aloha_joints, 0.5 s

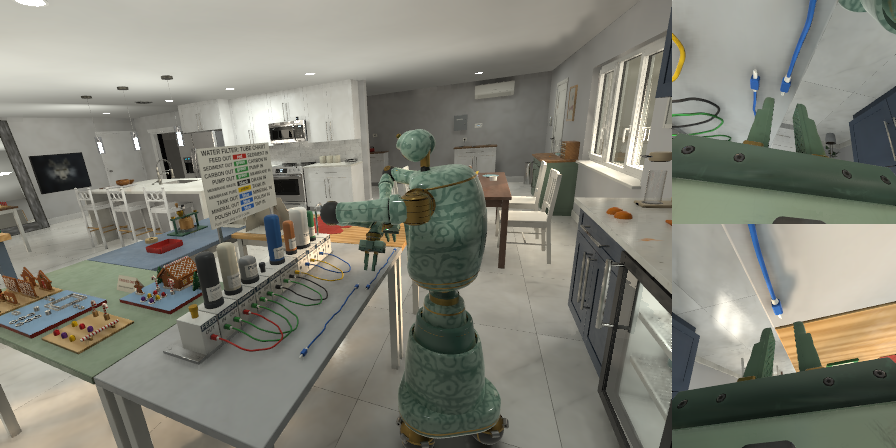R joints 110 35 -133 138 -139 107 -21, 307 -270 81, 1 -50 -87, 100 0 1, 24. L joints 97 9 -114 121 -134 121 -18, 300 114 80, 1 51 -86, -100 0 -1, 24. Torso joints 305. Base. Camera -146 1317 654, 43 -86 -27, -90 -42 -8
[1.696, 0.159, -1.994, 2.111, -2.338, 2.114, -0.316, 0.22, 1.928, 0.618, -2.329, 2.400, -2.431, 1.865, -0.375, 0.22, 0.305, 0.000, 0.000, 0.000]

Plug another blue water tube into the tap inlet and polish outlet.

[1.641, 0.209, -2.069, 2.113, -2.405, 2.047, -0.292, 0.22, 1.854, 0.643, -2.401, 2.356, -2.514, 1.810, -0.355, 0.22, 0.305, 0.000, 0.000, 0.000]
